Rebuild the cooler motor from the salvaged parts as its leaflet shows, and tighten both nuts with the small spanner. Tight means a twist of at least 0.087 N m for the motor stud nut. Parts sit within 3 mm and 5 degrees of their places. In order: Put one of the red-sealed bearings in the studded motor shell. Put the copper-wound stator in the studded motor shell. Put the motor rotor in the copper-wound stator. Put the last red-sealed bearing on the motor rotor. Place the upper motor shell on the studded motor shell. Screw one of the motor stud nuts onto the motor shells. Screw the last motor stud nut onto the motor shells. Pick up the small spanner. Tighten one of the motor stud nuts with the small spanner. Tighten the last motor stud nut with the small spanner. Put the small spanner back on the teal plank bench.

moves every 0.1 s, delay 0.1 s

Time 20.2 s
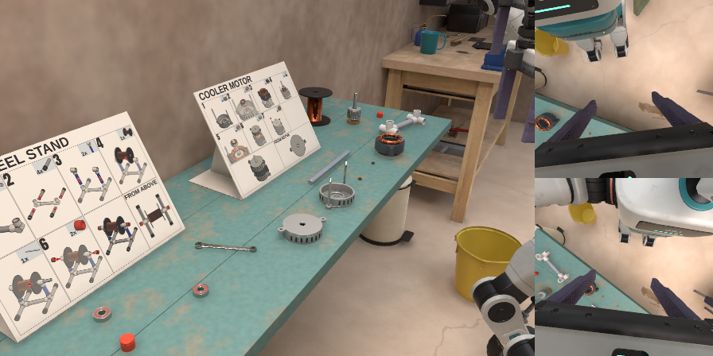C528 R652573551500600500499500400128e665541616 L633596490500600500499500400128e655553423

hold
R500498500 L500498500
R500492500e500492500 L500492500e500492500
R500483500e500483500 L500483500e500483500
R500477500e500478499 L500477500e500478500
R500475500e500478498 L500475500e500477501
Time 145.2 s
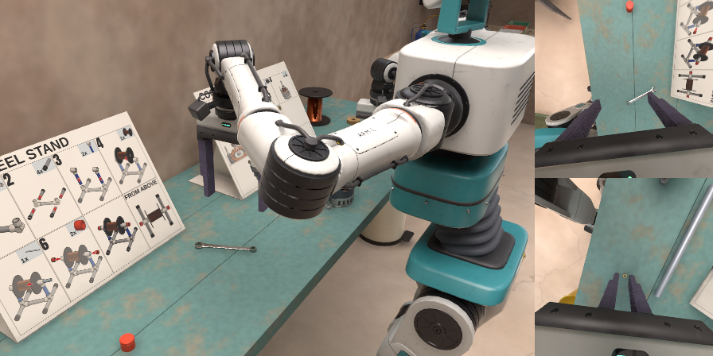C528 R582655578500600500405500533022e645563609 L486617446500600500411500547108e510568378

R500509500e499509500
R500506500
R500502500500500500486
hold
hold
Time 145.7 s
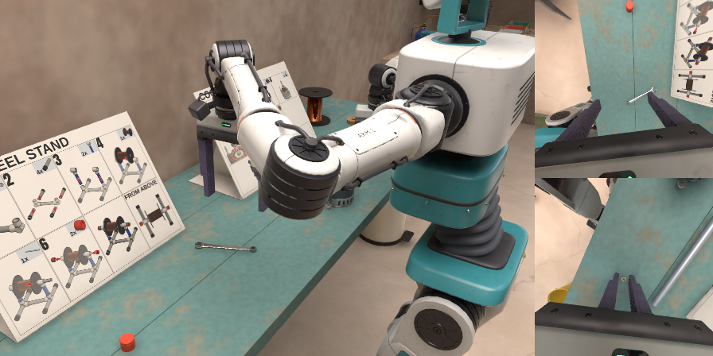C528 R581658577501600499402501522022e644566610 L486617446500600500411500547108e510568378

hold
hold
hold
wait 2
R497490497501496501500
R493481493501490501500
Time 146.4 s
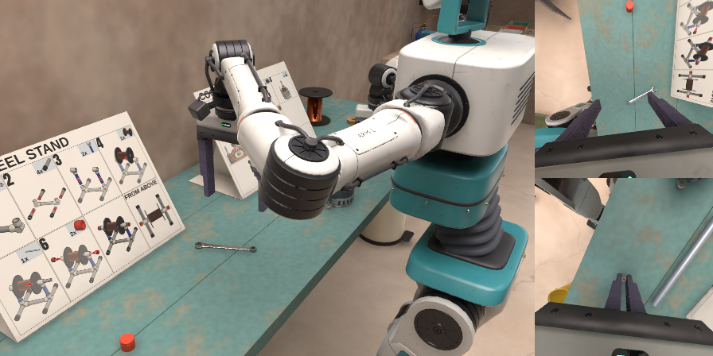C528 R581658577501600500402501522009e644566610 L486617446500600500411500547108e510568378

R485479484500477500500
R477480475500463500500
R472480471500457500500e455482499
R472480469500455500500
R472480469500455500500
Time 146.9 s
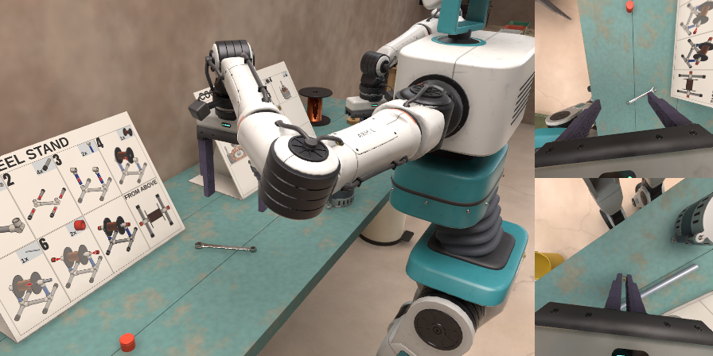C528 R570646566500600501407500464009e631559610 L486617446500600500411500547108e510568378

R472480470500455500500
R472480470500455500500e458486487
R472481470500455500500e460487485
R471480470500455500500e462489483
R472480470500456500500
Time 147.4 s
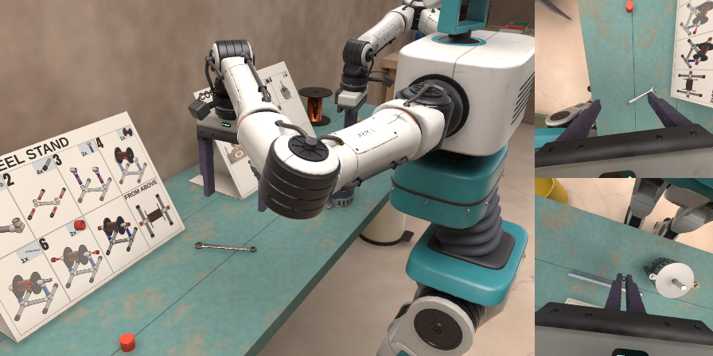C528 R555635549500600501467501406009e607552604 L486617446500600500411500547108e510568378

R473481471500457500500
R475483473499460500500
R480487479499468500500
R487491486500478500500
R493495493500489501500
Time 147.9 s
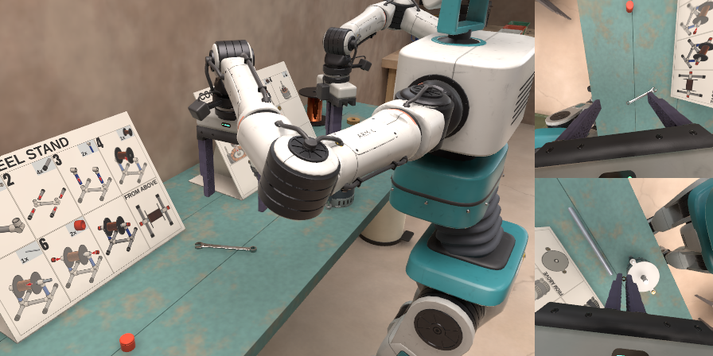C528 R542626535500600500536500407009e589549594 L486617446500600500411500547108e510568378

hold
R500500500
hold
hold
hold
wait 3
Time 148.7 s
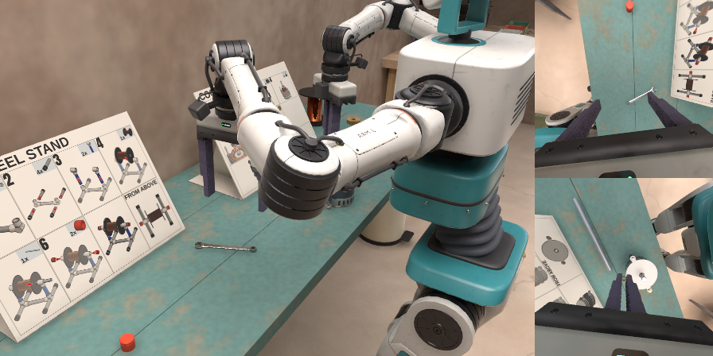C528 R541625534499600500542500409009e588549593 L486617446500600500411500547108e510569378

R510504500500497499500e504497502
R521508500500493499500e509499506
R525510500500492500500
R524513500500492500500
R515516500
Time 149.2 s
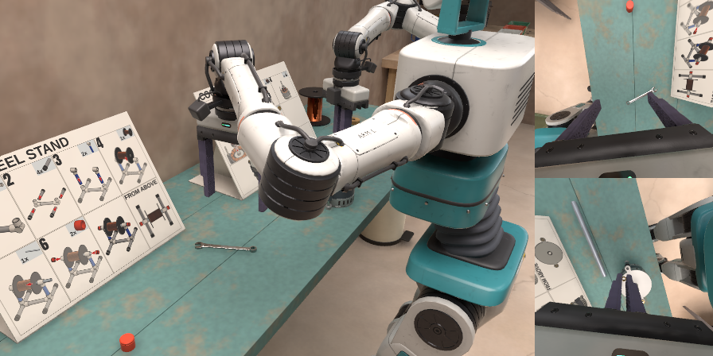C528 R549629534500600500550500413009e591549595 L486617446500600500411500547108e510569378

R506518500
R502514500500500499500
R501508500
R500504500
R499504500
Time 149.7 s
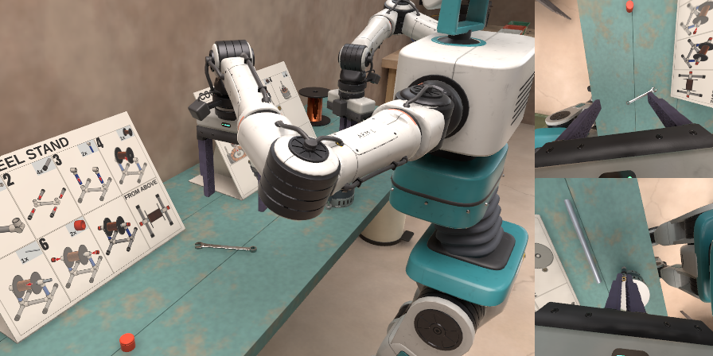C528 R553636534501600500553500415009e591553596 L486617446500600500411500547108e510569378

hold
hold
R499501500499517501500
R499501500499536501500
R499501500500547501500e501495500
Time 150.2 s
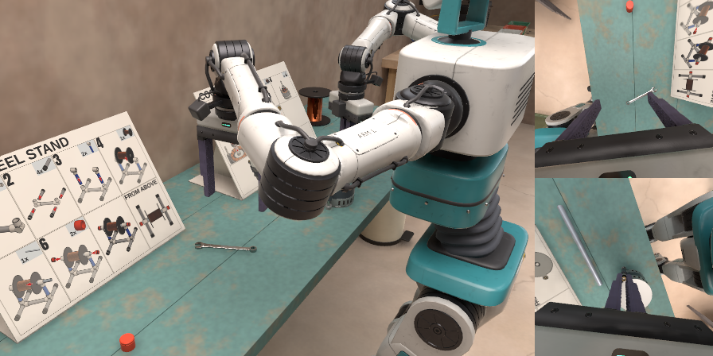C528 R552636534500600500537500407009e591554597 L486617446500600500412500547108e510569378

R499501500500553500500
R499501500500555500500e500494499
R499501500499556500500
R499501500499556500500e501492498
R499501500500556500500
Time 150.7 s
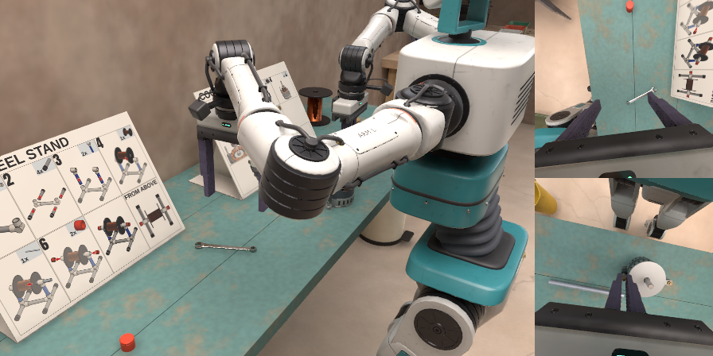C528 R552636534500600500442500419009e592551596 L486617446500600500411500547108e510568378

R499501500500556500500
R499501500500556500500
R499501500499555500500e501491497
R499501500500555501500
R499501500500556501500
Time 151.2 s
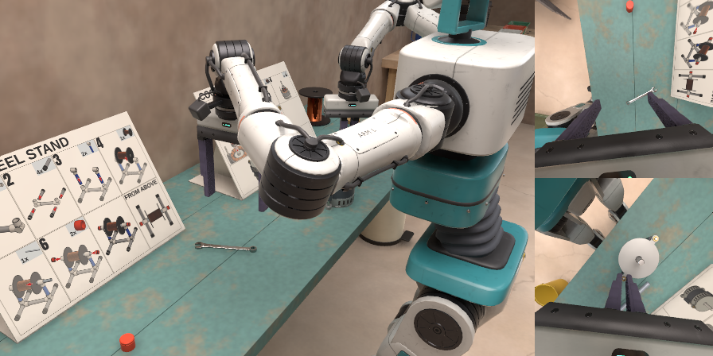C528 R553636534500600500400500509009e592547595 L486617446500600500411500547108e510568378

R499501500500556500500
R499501500499556500500
R499501500500556501500e500491496
R499501500500556501500
R499501500500556500500
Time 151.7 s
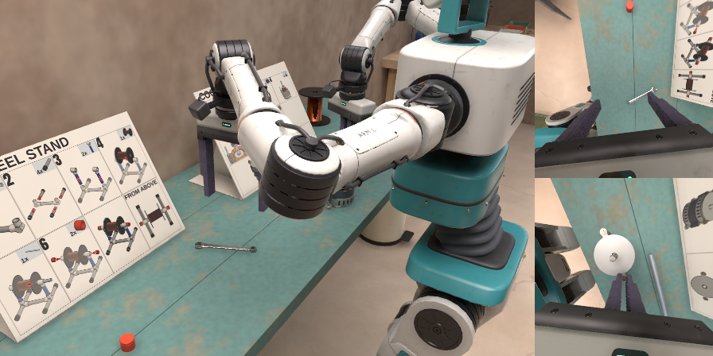C528 R553636534500600500459500591009e592543593 L486617446500600500411500547108e510568378

R499501500500556500500e500489495
R499501500500555500500
R499501500500555500500
R499501500500556500500e500488493
R499501500500556500500
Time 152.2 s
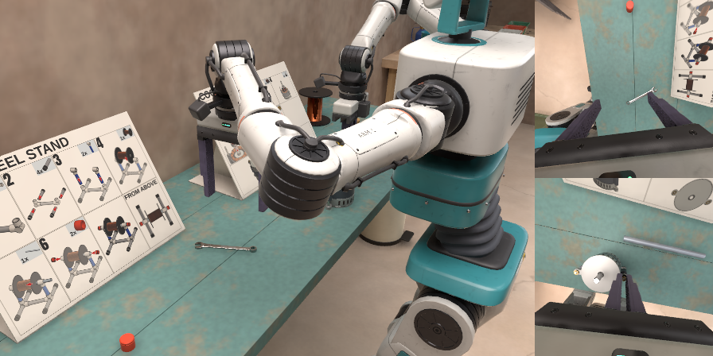C528 R553636534500600500558500581009e592538591 L486617446500600500411500547108e510568378

R499501500500555500500
R499501500500550500500
R499501500500541500500
R499501500500525500500
hold
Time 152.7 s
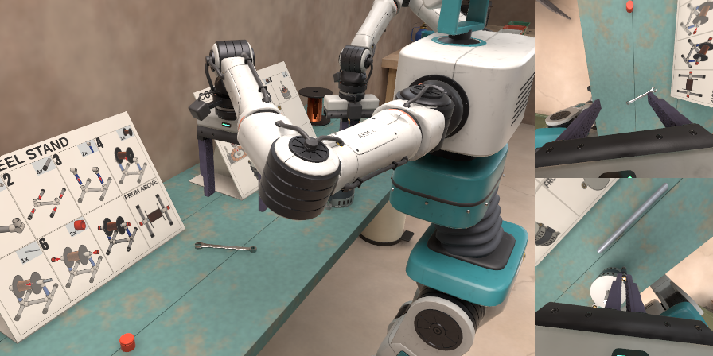C528 R553637534500600500600500506009e592533587 L486617446500600500411500547108e510569378

hold
hold
R500500500500500500500
hold
hold
hold
R500500500500500500506
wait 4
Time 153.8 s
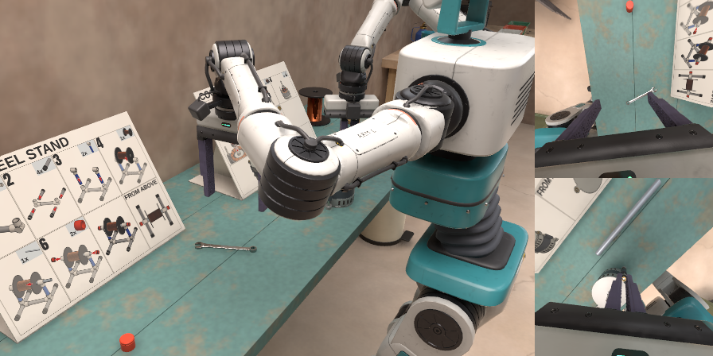C528 R553637534500600500600500502011e592532587 L486617446500600500411500547108e510569378

hold
R500500500500493500500
R499501500500477500500
R499501500501461501500
R500500500501452501500
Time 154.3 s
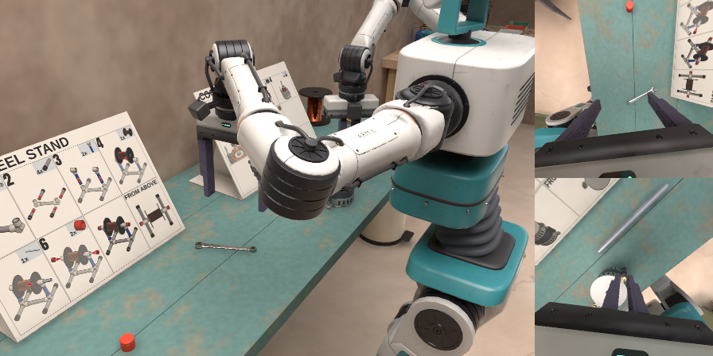C528 R552637534500600500598500518015e592533587 L486617446500600500411500547108e510569378

R500500500500447500500
R500500500500445499500e500510506
R500500500500445500500
R500500500500445500500
R500500500500444500500
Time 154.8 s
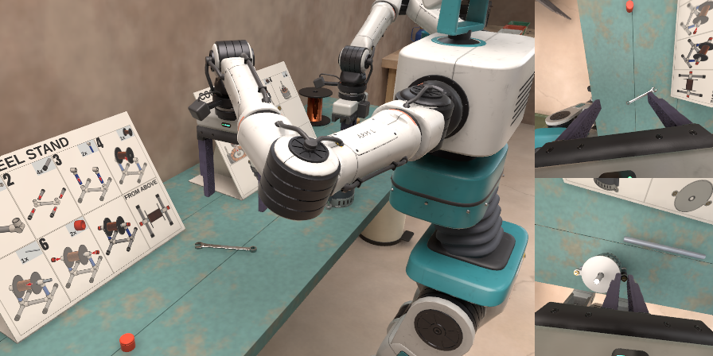C528 R552637534500600500539500592015e592539591 L486617446500600500411500547108e510569378

R500500500500444500500e500507504
R500500500500445500500
R500500500501445500500
R500500500500445500500
R500500500500445500500e501506504
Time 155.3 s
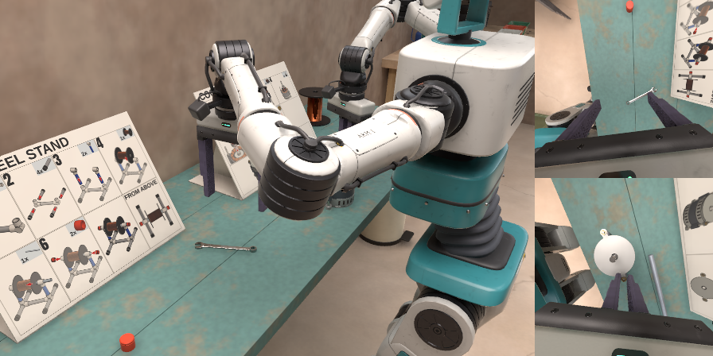C528 R552637534500600500440500580015e591544593 L486617446500600500411500547108e510569378

R500500500500445500500
R500500500500444500500
R500500500500444500500e500506502
R500500500500445500500
R500500500501445500500
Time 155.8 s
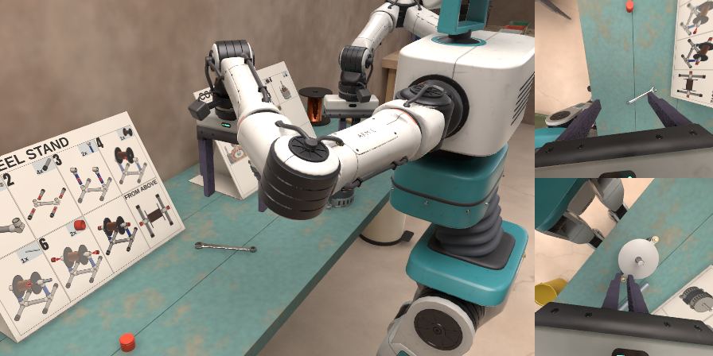C528 R552636534500600500401500488015e591548595 L486617446500600500411500547108e510568378

R500500500501445500500
R500500500500445500500e500505501
R500500500500445500500
R500500500500445500500
R500500500501444500500e499505501
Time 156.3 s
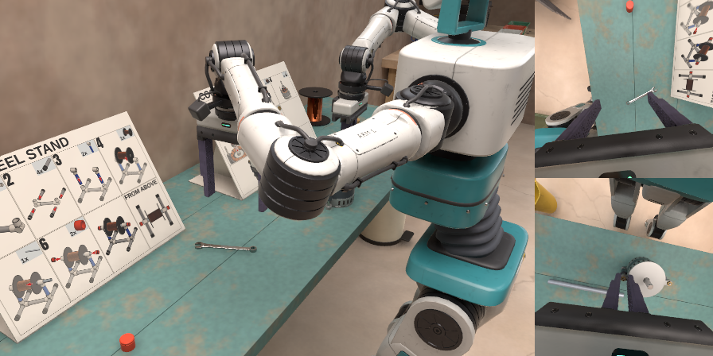C528 R552636534499600500461500408015e591552596 L486617446500600500411500547108e510569378

R500500500501446500500
R500500500500452500500
R500500500500464500500
R500500500500481500500
hold
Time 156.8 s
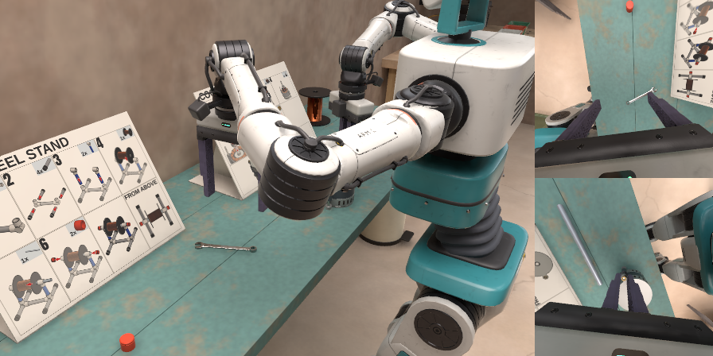C528 R552636534499600500548500412015e592555597 L486617446500600500411500547108e510569378

hold
R500500500501501500493
Re499497499
R500500500500500500500
hold
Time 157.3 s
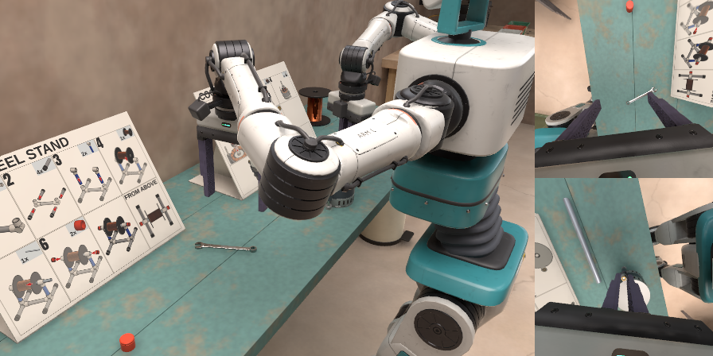C528 R552636534499600500552501415009e591555597 L486617446500600500411500547108e510569378

R500500500500501500500
R500500500500514500500
R500500500500531499500e499495498
R501500500500544499500
R501500500500551500500
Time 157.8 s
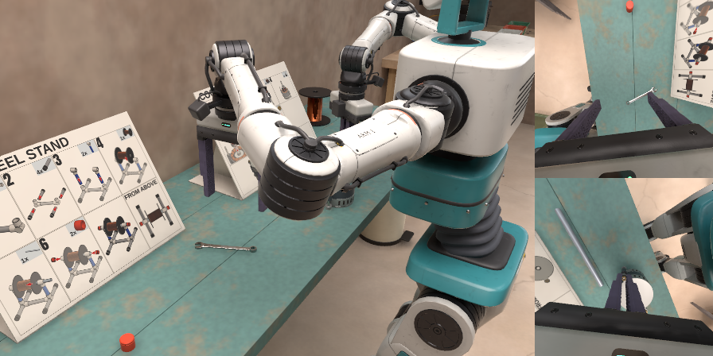C528 R552636534500600500532500405009e591554596 L486617446500600500411500547108e510569378

R501500500500555500500e500494498
R501500499500556500500
R501501499500555500500
R500501499500555500500e500494499
R500501499500555500500
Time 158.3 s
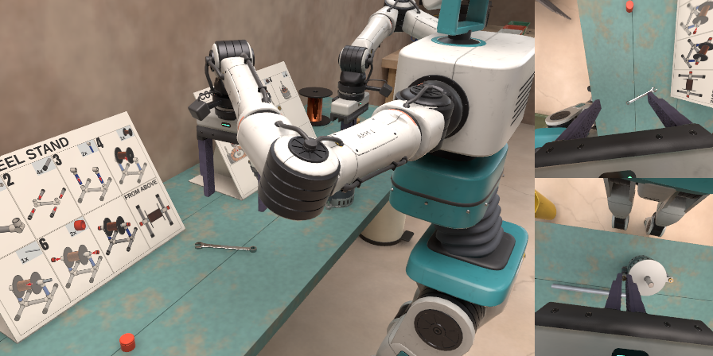C528 R552636534500600501437501423009e591551596 L486617446500600500411500547108e510569378

R500501499500555500500e500492498
R500501499499555501500
R500501498499556501500
R499501498500556500500e500492498
R499501498500555500500
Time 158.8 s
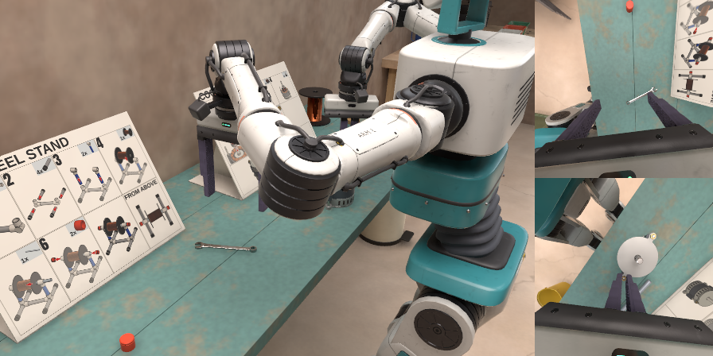C528 R553636534500600501401500517009e591547595 L486617446500600500412500547108e510569378

R499501498500555501500
R499501499500555501500e501491497
R499501499499555501500
R498501499500555501497
R498501499500555501507e500490496
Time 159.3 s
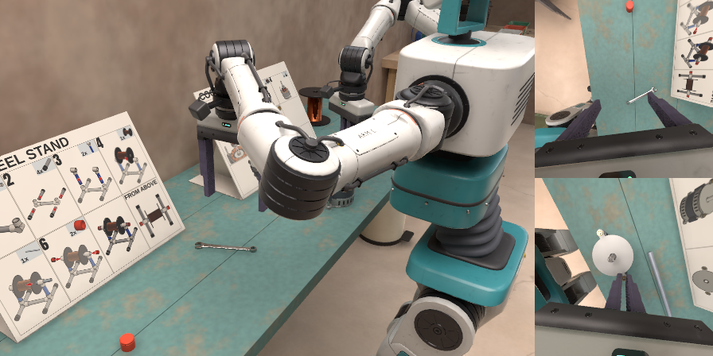C528 R553637534501600501465500594009e591542592 L486617446500600500411500547108e510569378

R498501499500556501500
R498501500500556501500
R498501500500555501500e500488493
R498501500500555501500
R498501500501555501500
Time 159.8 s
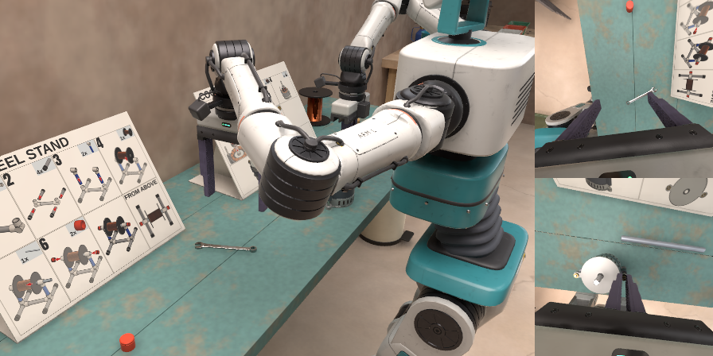C528 R553637534501600500563500577009e591537590 L486617446500600500411500547108e510569378

R499501501501551500500
R499501501500544500500
R499501501500528500500
hold
hold
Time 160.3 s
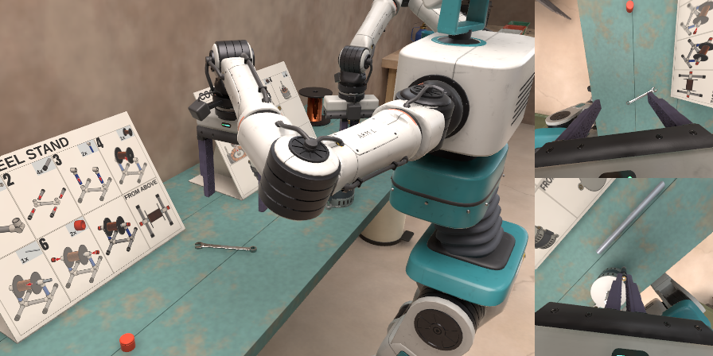C528 R553637534501600500600499505009e591532587 L486617446500600500411500547108e510569378

R499501501500500501514
R499501501500500501506
hold
hold
hold
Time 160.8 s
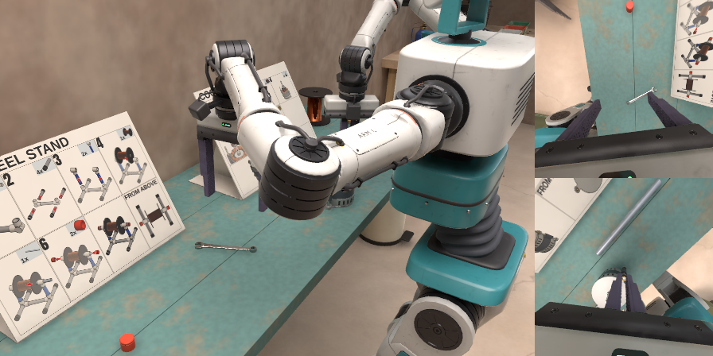C528 R553637534500600500600500503013e591532587 L486617446500600500411500547108e510569378

hold
R501499500500498500500
R500499500500486500500
R500500500500469500500e500504502
R500500500500456500500
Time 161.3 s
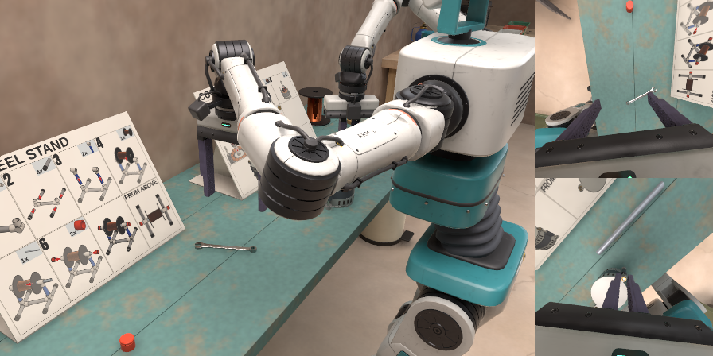C528 R552637534500600500599500512015e592533587 L486617446500600500411500547108e510569378

R500500500500449500500
R500500500500445500500
R499500500500445500500
R499500500500445501500e500508505
R500500500500445501500
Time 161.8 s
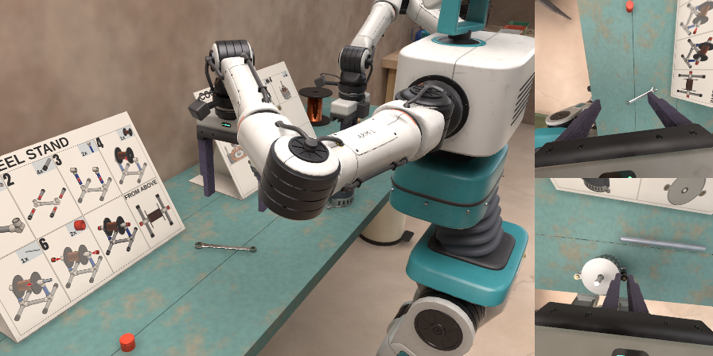C528 R552637534500600500549500587015e591539591 L486617446500600500411500547108e510569378

R500500500501444500500
R500500500501444500500
R500500500500445500500
R500500500500445500500e501507503
R500500500500445500500
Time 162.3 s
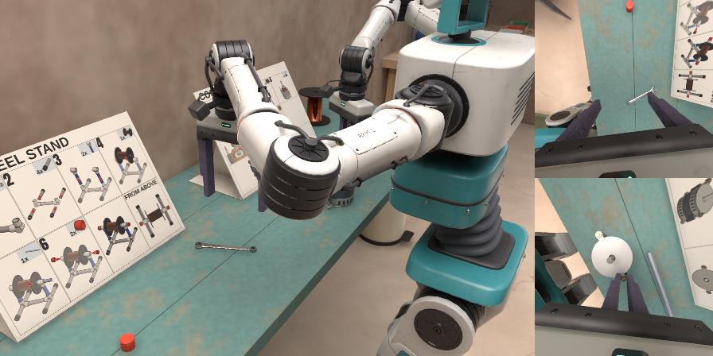C528 R552637534499600500448499586015e591544593 L486617446500600500412500547108e510568378

R500500500501445500500
R500500500501445500500
R500500500500445499500e499505502
R500500500500444499500
R500500500500444500500
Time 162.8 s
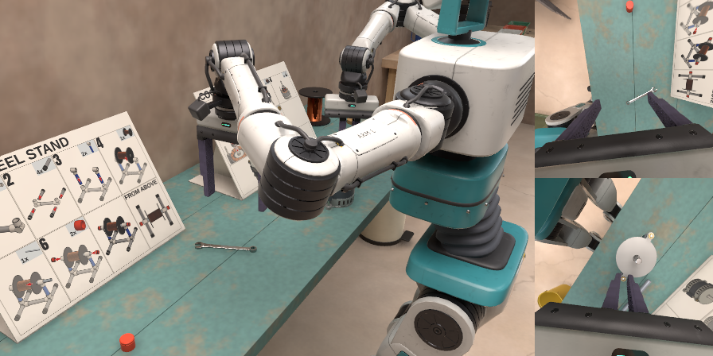C528 R552636534500600500400500499015e591548595 L486617446500600500411500547108e510569378

R500500500501445500500
R500500501501445500500e500504501
R500500500500445500500
R500500500500445500500
R500500500501445500500e499504501
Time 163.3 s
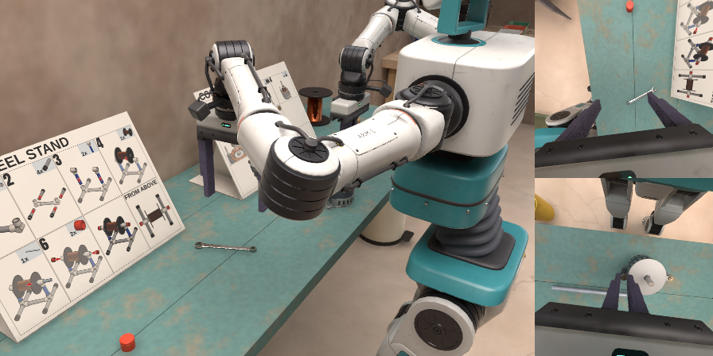C528 R552636534499600500451500413015e592551596 L486617446500600500411500547108e510569378

R500500500501445500500
R500500500501449500500
R500500500500456500500
R500500500500472500500
R500500500500489500500
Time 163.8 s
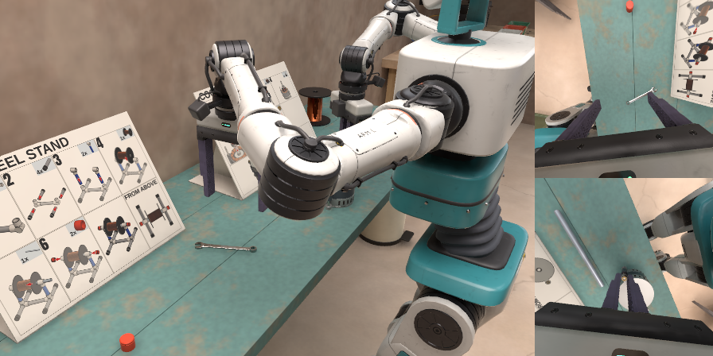C528 R552636534499600500544500410015e592554597 L486617446500600500411500547108e510569378

hold
hold
R500500501500501500493
hold
hold
